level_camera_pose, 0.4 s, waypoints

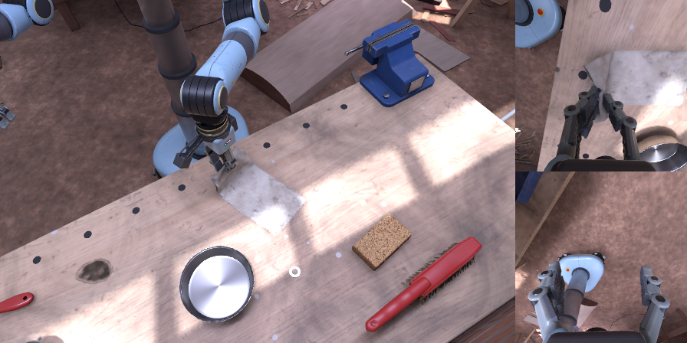R -753 646 602, 0 100 0, -96 0 28, 104. L -136 685 448, 1 100 0, 73 -1 -68, 5. Camera 1626, -8 85 53, 100 9 0
R312661401500600500404500528104 L466671362501600500573499432005

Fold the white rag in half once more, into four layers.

L465672363500600500573500432000
